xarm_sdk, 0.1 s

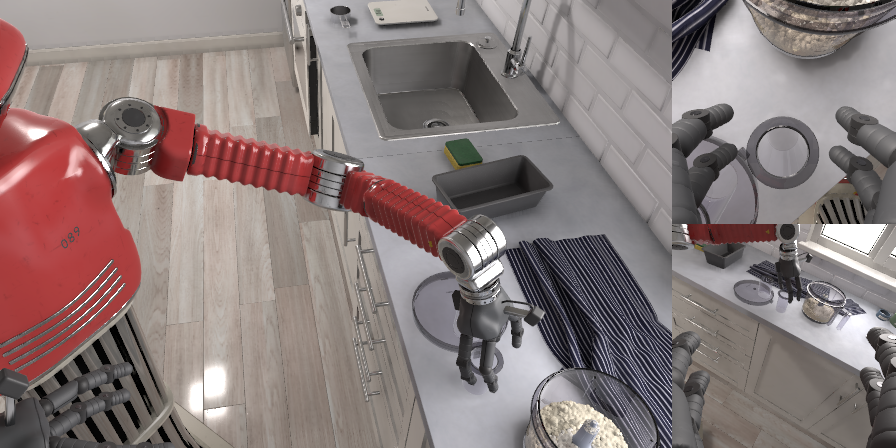R 419 -81 326, 41 83 -39, 91 -31 29, 126, tips 18 -74 147, 18 74 147, -18 74 147, -18 -74 147. L 675 375 97, 34 1 -94, 3 -100 0, 80, tips 18 48 147, 18 -48 147, -18 -48 147, -18 48 147. Camera 762 -193 922, -41 57 -71, 81 58 0
right.set_servo_cartesian([419.1, -81.5, 325.7, 143.4, -61.3, 104.0])
right.set_gripper_position(850)
right.move_thumb(18.4, -73.8, 146.7)
right.move_index(18.4, 73.6, 146.7)
right.move_middle(-18.4, 73.6, 146.7)
right.move_ring(-18.4, -73.6, 146.7)
left.set_servo_cartesian([675.4, 375.4, 96.7, -179.8, -19.9, 1.5])
left.set_gripper_position(539)
left.move_thumb(18.4, 48.2, 147.0)
left.move_index(18.4, -47.8, 146.9)
left.move_middle(-18.4, -47.8, 146.9)
left.move_ring(-18.4, 47.8, 146.9)

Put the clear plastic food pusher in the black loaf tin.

left.set_servo_cartesian([675.5, 374.9, 94.1, -179.8, -19.9, 1.5])
left.set_gripper_position(503)
left.move_thumb(18.4, 44.1, 147.0)
left.move_index(18.4, -43.8, 146.9)
left.move_middle(-18.4, -43.8, 146.9)
left.move_ring(-18.4, 43.8, 146.9)
